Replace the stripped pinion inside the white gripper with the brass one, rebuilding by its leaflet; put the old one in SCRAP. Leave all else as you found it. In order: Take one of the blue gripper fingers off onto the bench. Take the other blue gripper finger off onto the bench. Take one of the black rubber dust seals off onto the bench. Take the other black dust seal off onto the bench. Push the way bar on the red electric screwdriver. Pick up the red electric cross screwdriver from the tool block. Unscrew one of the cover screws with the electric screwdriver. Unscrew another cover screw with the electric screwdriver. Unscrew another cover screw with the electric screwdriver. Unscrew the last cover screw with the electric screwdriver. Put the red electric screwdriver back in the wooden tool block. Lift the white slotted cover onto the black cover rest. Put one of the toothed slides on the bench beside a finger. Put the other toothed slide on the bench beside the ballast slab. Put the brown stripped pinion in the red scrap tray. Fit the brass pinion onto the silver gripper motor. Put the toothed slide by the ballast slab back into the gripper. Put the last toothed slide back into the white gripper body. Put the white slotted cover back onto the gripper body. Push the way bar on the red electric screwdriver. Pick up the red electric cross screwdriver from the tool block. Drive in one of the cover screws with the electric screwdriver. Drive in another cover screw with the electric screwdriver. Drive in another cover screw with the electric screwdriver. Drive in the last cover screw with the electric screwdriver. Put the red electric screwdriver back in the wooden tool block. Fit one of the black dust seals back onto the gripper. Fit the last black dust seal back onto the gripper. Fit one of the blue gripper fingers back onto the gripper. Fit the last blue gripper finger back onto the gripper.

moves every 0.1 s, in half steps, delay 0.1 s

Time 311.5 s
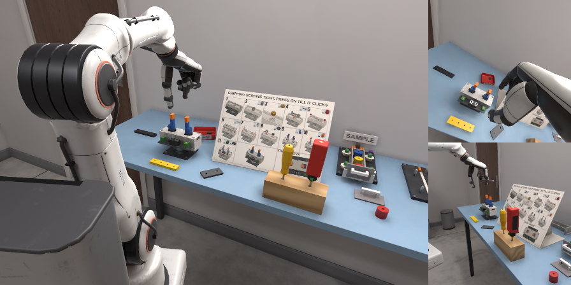C527 R471574483497600509545493589046t521520677i521613678m509562606r486557594l470556584e455523343

hold
hold
hold
hold
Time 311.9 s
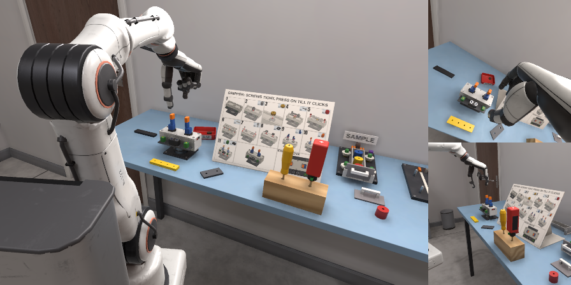C527 R471574483497600509545493589046t521520677i521613678m509562606r486557594l470556584e455523343

done
